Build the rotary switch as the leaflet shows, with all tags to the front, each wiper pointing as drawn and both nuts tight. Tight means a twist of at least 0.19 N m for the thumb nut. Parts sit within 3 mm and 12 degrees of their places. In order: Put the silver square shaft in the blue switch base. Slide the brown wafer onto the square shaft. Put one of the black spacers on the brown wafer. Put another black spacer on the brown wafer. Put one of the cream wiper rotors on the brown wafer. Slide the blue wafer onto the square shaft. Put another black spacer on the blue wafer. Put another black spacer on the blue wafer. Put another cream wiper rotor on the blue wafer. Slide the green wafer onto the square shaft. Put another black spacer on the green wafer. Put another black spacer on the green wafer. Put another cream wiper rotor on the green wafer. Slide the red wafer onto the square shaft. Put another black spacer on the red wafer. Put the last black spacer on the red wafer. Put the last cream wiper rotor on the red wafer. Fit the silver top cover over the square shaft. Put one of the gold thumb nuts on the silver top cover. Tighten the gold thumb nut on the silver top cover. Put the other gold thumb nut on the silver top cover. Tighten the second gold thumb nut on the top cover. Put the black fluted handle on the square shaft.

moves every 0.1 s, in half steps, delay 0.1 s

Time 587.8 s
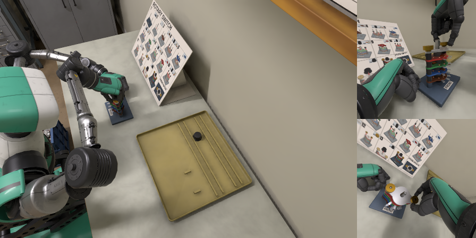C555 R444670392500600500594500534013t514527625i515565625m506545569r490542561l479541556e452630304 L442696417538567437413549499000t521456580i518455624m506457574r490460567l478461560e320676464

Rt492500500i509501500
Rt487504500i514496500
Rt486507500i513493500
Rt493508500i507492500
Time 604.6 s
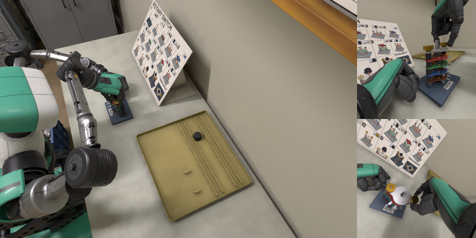C555 R444670392500600500594500534011t515529625i515565626m506543574r490540566l479539560e452630304 L442696417538567437413549499000t521456580i518455624m506457574r490460567l478461560e320676464

Rt501511497i501493497m500500498r500500498l500501498
Rt501513497i501492497m500500497r500500497l501500497
Ri501491498
Rm500500497r500500497l501501497
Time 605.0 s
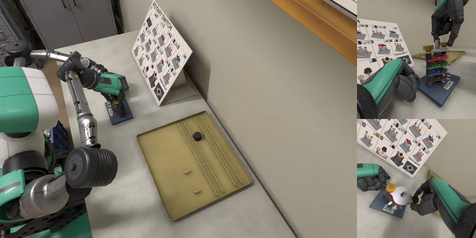C555 R444670392500600500594500534009t515530625i515564625m507544572r490540564l479539558e452630304 L442696417538567437413549499000t521456580i518455624m506457574r490460567l478461560e320676464

Rm500500497r500500497l501500497
Rm500500497
Rt501509498i501493498m500500497r500500497l500500498
Rt501506498i501495498m500500497r500501498
Rl500501499
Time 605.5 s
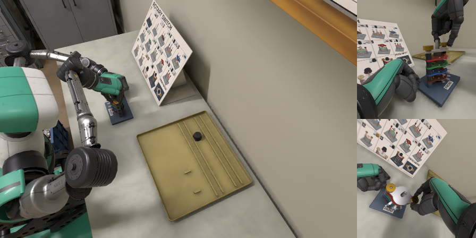C555 R444670392500600500594500534010t515529625i515565626m507544567r490540559l479540554e452630304 L442696417538567437413549499000t521456580i518455624m506457574r490460567l478461560e320676464

Rm499500500r500502500l500501500
Rt501507499m500500501r500501501l500501501
hold
hold
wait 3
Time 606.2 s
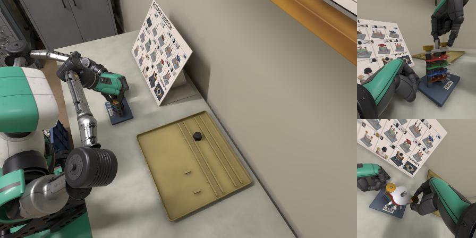C555 R444670392500600500594500534010t515529625i515565625m507544567r490542560l479541554e452630304 L442696417538567437413549499000t521456580i518455624m506457574r490460567l478461560e320676464

hold
Ri501493498m500500501r500500501l500500501
Rt500498500i500503500m500500502r500500502l500500502
Rt499495500i501505500m500500503r500500503
Rt495496500i505504500m500500503l500500502
Rt489500500i511500500m500500503r500500502l500500502
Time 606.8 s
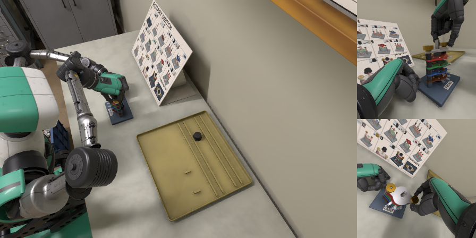C555 R444670392500600500594500534014t514527625i516568625m507544569r490541563l478541556e452630304 L442696417538567437413549499000t521456580i518455624m506457574r490460567l478461560e320676464

Rt486505500i514495500r500500502
Rt487508500i511493500m500500502l501500502
Rt495509500i504492500r500500502
Rt503510500i497490499
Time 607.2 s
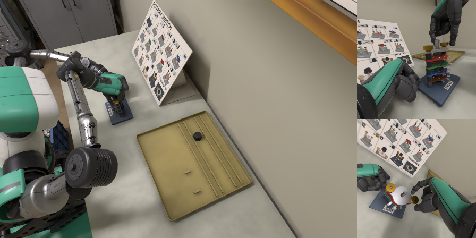C555 R444670392500600500594500534009t499530625i531563625m507544572r490541565l479541558e452630304 L442696417538567437413549499000t521456580i518455624m506457574r490460567l478461560e320676464

Rt509511500i494489498m500501501
Rt510507500i495493498
Rm500500501
Rt509505499i496495497r500500501l500500501
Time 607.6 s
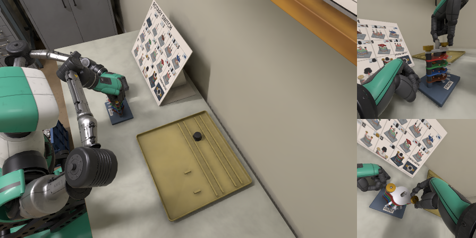C555 R444670392500600500594500534001t502535625i527558625m507545573r490541566l479541559e452630304 L442696417538567437413549499000t521456580i518455624m506457574r490460567l478461560e320676464

Rt510505499i495495498m500500501
Rt511506498i494495497
Rt511507498i493495498
Rt511508497i493494497
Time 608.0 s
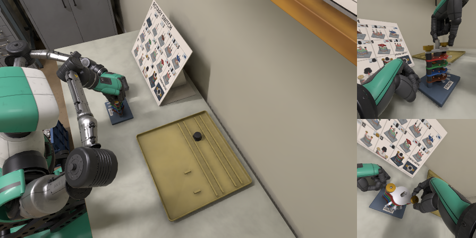C555 R444670392500600500594500534007t507531625i522562625m507544574r490541567l479541560e452630304 L442696417538567437413549499000t521456580i518455624m506457574r490460567l478461560e320676464

Rt511509497
Ri497492498
Rt505500500i498502500
Rt503498500i498505500
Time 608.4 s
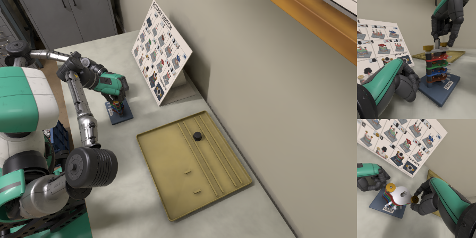C555 R444671392500600500594500534010t514529625i516563625m507544574r490541567l479541560e452630304 L442696417538567437413549499000t521456580i518455624m506457574r490460567l478461560e320676464

Rt502496500i499506500
Rt498497500i502504500
Rt491499500i508501500
Rt485504500i514496500
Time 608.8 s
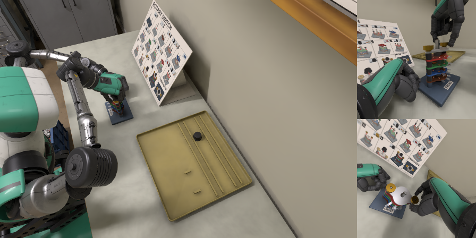C555 R444670392500600500594500534017t515525625i516569625m507545574r490541567l479541560e452630304 L442696417538567437413549499000t521456580i518455624m506457574r490460567l478461560e320676464

Rt484508499i514493500
Rt491509500i508492500
Rt500510500i501491499
Rt507511500i495490498
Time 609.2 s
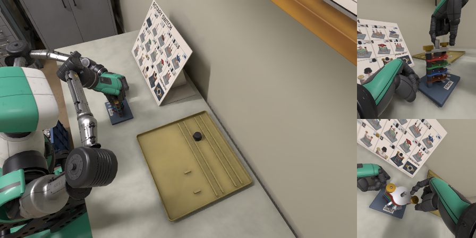C555 R444670392500600500594500534006t498532625i531562625m507545574r490541567l479541560e452630304 L442696417538567437413549499000t521456580i518455624m506457574r490460567l478461560e320676464

Rt509511499i494490497
Rt509507500i495494498
Rt509506499i496495498
Rt510505499i495495498
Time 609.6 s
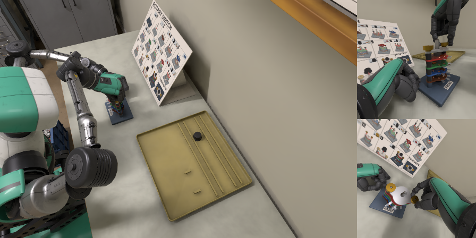C555 R444670392500600500594500534002t501535625i527558625m507545574r490541567l479541560e452630304 L442696417538567437413549499000t521456580i518455624m506457574r490460567l478461560e320676464

Rt511506499i495495498
Rt511506498i494495497
Rt512507498i494494498
Rt511508497i494494497
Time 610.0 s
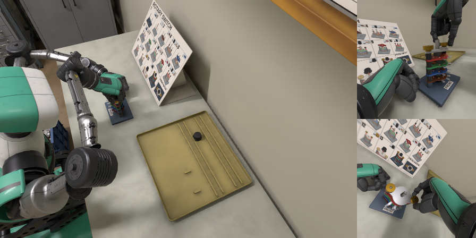C555 R444670392500600500594500534007t507532625i522562625m507545574r490541567l479541560e452630304 L442696417538567437413549499000t521456580i518455624m506457574r490460567l478461560e320676464

Rt510509498
Rt508510497
Rt504498500i498503501
Rt503495500i499506501
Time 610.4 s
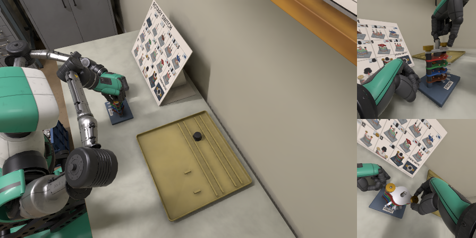C555 R444671392500600500594500534009t514530625i516564625m507545574r490541567l479541560e452630304 L442696417538567437413549499000t521456580i518455624m506457574r490460567l478461560e320676464

Rt501495500
Rt494498500i505503500
Rt487502500i512498500
Rt484507500i515494500
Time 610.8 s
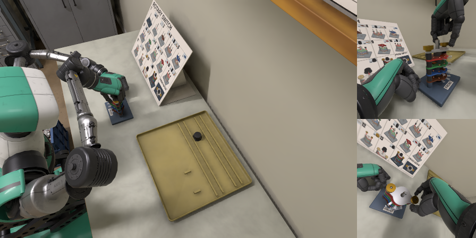C555 R444670392500600500594500534017t512525625i518569626m507545574r490541567l479541560e452630304 L442696417538567437413549499000t521456580i518455624m506457574r490460567l478461560e320676464

Rt488508499i511492499
Rt497509500i504492499
Rt505510499i497490498
Rt508511500i494490498
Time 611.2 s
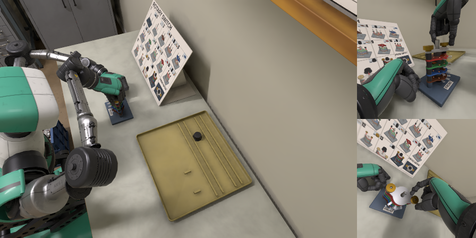C555 R444670392500600500594500534004t500534625i530560625m507545574r490541567l479541560e452630304 L442696417538567437413549499000t521456580i518455624m506457574r490460567l478461560e320676464

Rt509507500i495493498
Ri496495498
Rt509505499i495495498
Rt510505499i495495498
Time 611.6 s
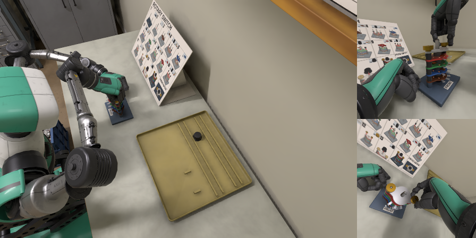C555 R444670392500600500594500534003t503534626i527559625m507545574r490541567l479541560e452630304 L442696417538567437413549499000t521456580i518455624m506457574r490460567l478461560e320676464

Rt511506498i494495497
Rt511507497i494495497
Rt511508497i494494497
Rt510509497i495493498
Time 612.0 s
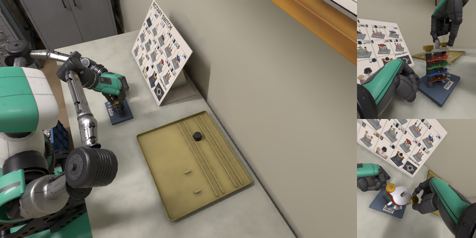C555 R444670392500600500594500534008t509530625i521562625m507545574r490541567l479541560e452630304 L442696417538567437413549499000t521456580i518455624m506457574r490460567l478461560e320676464

Rt509510497
Rt504500500i497502500
Rt502497500i498505500
Rt501496500i499506500
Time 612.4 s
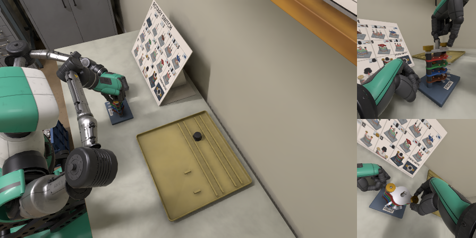C555 R444670392500600500594500534011t516528625i515564625m507545574r490541567l479541560e452630304 L442696417538567437413549499000t521456580i518455624m506457574r490460567l478461560e320676464

Rt497497500i503504500
Rt489500500i509500500
Rt484505500i514495500
Rt485508499i514493500
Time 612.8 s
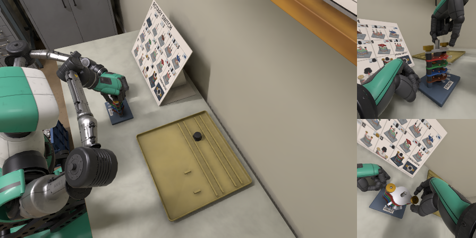C555 R444670392500600500594500534016t509526625i521568625m507545574r490541567l479541560e452630304 L442696417538567437413549499000t521456580i518455624m506457574r490460567l478461560e320676464

Rt493509500i507492500
Rt502510500i500491499
Rt507511500i494489498
Rt509507500
